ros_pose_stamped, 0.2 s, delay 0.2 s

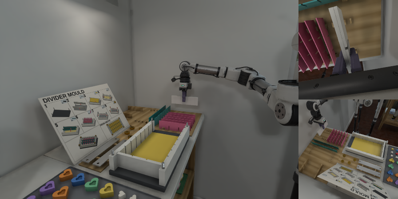R 726 -340 124, 0 0 -100, 2 -100 0, 11. Base. Camera 481 731 397, 42 -88 -24, -91 -42 -3
pose: {position: {x: 0.7257, y: -0.3402, z: 0.1243}, orientation: {x: 1.000, y: 0.010, z: 0.002, w: 0.000}}
gripper: {position: 0.0111}
base: {forward: 0.0000, left: 0.0000, turn_left: 0.000}

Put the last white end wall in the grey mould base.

pose: {position: {x: 0.7260, y: -0.3155, z: 0.1388}, orientation: {x: 0.994, y: 0.110, z: 0.001, w: 0.000}}
gripper: {position: 0.0001}
